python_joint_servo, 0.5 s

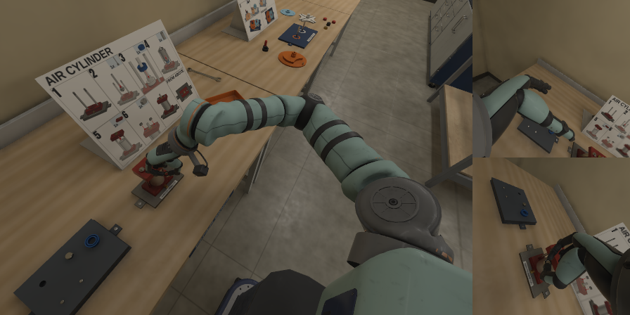R joints 64 62 -43 116 89 -84 56, 511 -152 126, 1 0 -100, 85 53 1, 3, tips 15 26 92, 17 47 92, 5 37 53. L joints 75 73 -26 134 -151 105 -66, 480 152 354, 52 -74 -43, -70 -66 27, 81, tips 13 10 103, 18 -89 104, 3 -89 105. Torso joints 230. Base. Camera 255 17 596, 24 -54 -81, -85 -52 10
right.servo_j([1.109, 1.075, -0.755, 2.018, 1.558, -1.473, 0.983])
right.gripper.move(0.003)
right.move_thumb(0.015, 0.026, 0.092)
right.move_index(0.017, 0.047, 0.092)
right.move_middle(0.005, 0.037, 0.053)
left.servo_j([1.306, 1.270, -0.447, 2.339, -2.627, 1.837, -1.145])
left.gripper.move(0.081)
left.move_thumb(0.013, 0.010, 0.103)
left.move_index(0.018, -0.089, 0.104)
left.move_middle(0.003, -0.089, 0.105)
torso.move(0.230)
base.move(0.000, 0.000, 0.000)

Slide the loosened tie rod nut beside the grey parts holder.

right.servo_j([1.152, 0.768, -0.950, 1.989, 1.282, -1.594, 1.334])
right.gripper.move(0.000)
right.move_thumb(0.016, 0.037, 0.086)
right.move_index(0.017, 0.038, 0.087)
right.move_middle(0.006, 0.037, 0.053)
left.servo_j([1.308, 1.271, -0.447, 2.340, -2.627, 1.839, -1.144])
